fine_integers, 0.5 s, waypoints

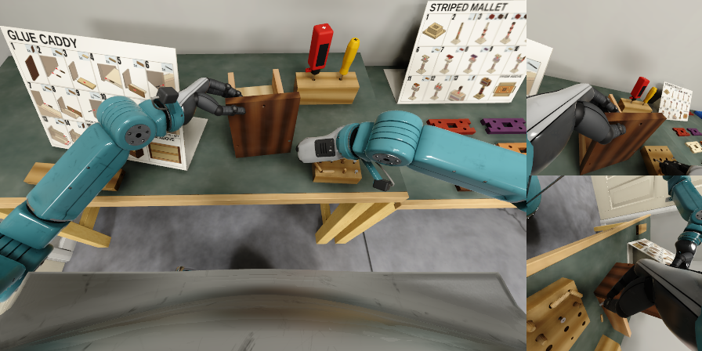R 444 -118 899, 62 -9 -78, -5 99 -15, 0, tips 15 37 123, 17 52 125, 7 45 63. L 494 52 993, 6 -89 -45, -100 -9 4, 11, tips 16 -34 124, 21 -60 125, 4 -61 124. Base. Head 0 62. Camera 124 0 1364, 47 0 -88, 0 -100 0
44418,-11798,89893,-1233,24712,-1712,0,1527,3744,12336,1662,5234,12474,662,4532,6252,49353,5221,99347,16374,-14617,9660,1132,1573,-3411,12355,2140,-5994,12506,361,-6092,12427,0,0,0,2,10838

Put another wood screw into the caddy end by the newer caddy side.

42710,-6910,89249,-2420,21964,-2254,0,1571,4288,12162,1744,4788,12316,661,4533,6239,49471,5228,98899,16408,-14617,9613,0,1986,-7621,9953,1903,-2956,10869,487,-4694,11801,3,18,-1,12,10828
